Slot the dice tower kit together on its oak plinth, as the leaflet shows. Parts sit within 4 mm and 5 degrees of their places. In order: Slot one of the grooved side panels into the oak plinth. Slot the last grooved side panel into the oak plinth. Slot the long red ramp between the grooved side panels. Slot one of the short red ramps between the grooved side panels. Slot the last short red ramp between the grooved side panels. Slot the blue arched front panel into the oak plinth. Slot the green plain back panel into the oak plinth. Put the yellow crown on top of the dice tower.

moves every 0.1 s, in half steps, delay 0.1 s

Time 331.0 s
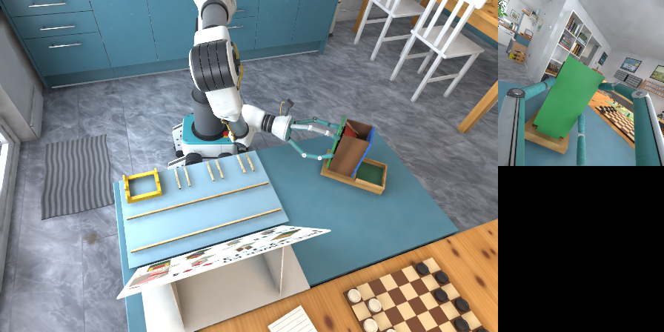C551 R578669415593493464464501407092t500435703i539524700m460524699e485598400

hold
R500496504498500501500
R500496504
hold
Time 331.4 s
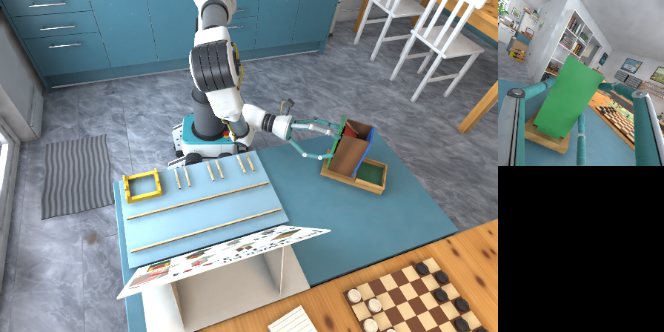C551 R579669415593494464464500407092t500435703i539524700m460524699e485598400

hold
hold
R503500501502500504500
R506504499502500506500
R506508499502500506500
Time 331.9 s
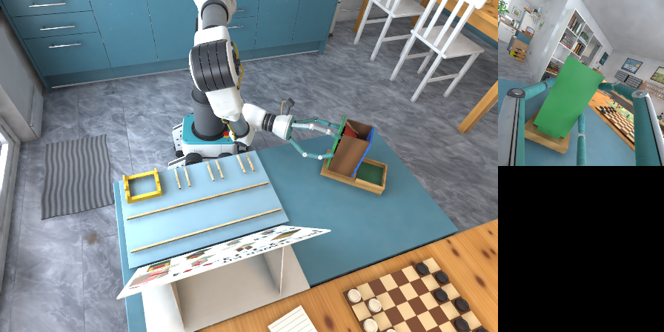C551 R579670415593495464464499407092t500435703i539524700m460524699e485597400

R504510500502500506500
R502508499
hold
R498502501
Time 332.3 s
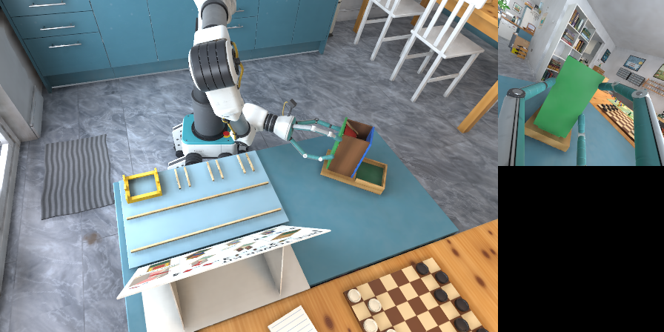C551 R580671415593498464464499407092t500435703i539524700m460524699e485597400

hold
hold
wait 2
Rt500496502i517510500m483510500
Rt500500503i523513499m477513499
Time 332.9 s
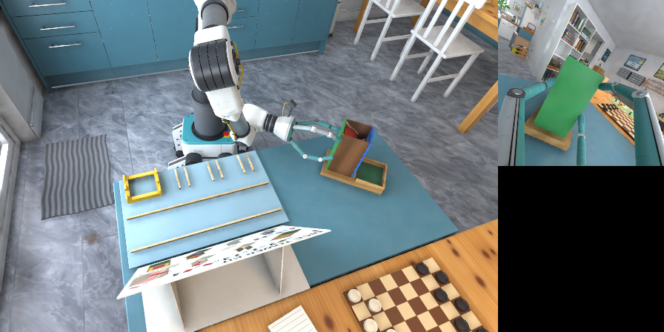C551 R580672415593498464464499407092t500435703i539524700m460524700e485597400

Rt500503504i523513499m477513499
Rt500495501i511507498m492505498
Rt500486499i495498500m506497500
Rt500481497i490494501m510495501
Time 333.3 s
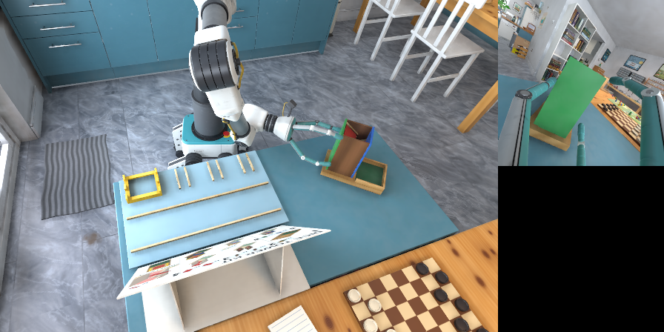C551 R580672415593498464464500407129t500432707i562537699m438536698e485597400

Rt500479495i491494501m508495501
Rt500484495
Rt500489496i499498500
Rt500494497
